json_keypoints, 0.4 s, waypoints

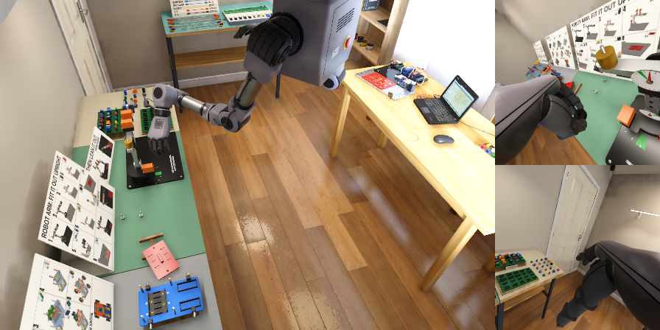R 473 -277 1247, 43 27 -86, 90 -22 38, 96, tips 15 -12 123, 26 105 124, 5 106 125, -16 106 122, -40 102 103. L 467 350 1038, -1 0 -100, 38 -93 -1, 18, tips 16 -32 124, 22 -66 126, 5 -64 125, -12 -59 121, -31 -60 109. Base. Camera -427 1020 1947, 41 -60 -69, -83 -56 0
{"right": {"points": [421.2, -309.0, 1349.9, 421.2, -263.9, 1224.5, 525.2, -289.8, 1268.8], "thumb": [15.0, -12.0, 123.1], "index": [25.9, 105.4, 124.4], "middle": [5.0, 106.2, 125.3], "ring": [-16.1, 106.2, 121.7], "little": [-39.7, 102.0, 103.2]}, "left": {"points": [467.7, 349.5, 1158.1, 473.6, 332.4, 1038.0, 459.4, 367.2, 1038.3], "thumb": [15.6, -32.3, 123.6], "index": [22.1, -65.5, 126.2], "middle": [5.0, -64.2, 124.9], "ring": [-11.8, -59.0, 121.1], "little": [-30.8, -59.9, 109.2]}, "base": [0.0, 0.0, 0.000]}

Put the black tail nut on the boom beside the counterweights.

{"right": {"points": [421.0, -309.1, 1350.3, 420.9, -264.0, 1224.8, 525.0, -289.9, 1269.0]}, "left": {"points": [536.8, 372.4, 1238.1, 539.8, 362.4, 1118.1, 531.5, 382.8, 1118.2], "thumb": [17.7, -42.7, 120.6], "index": [21.1, -56.5, 122.7], "middle": [5.0, -61.1, 123.3], "ring": [-12.0, -59.9, 121.2], "little": [-31.1, -60.7, 109.2]}, "base": [0.1, -0.4, 0.001]}
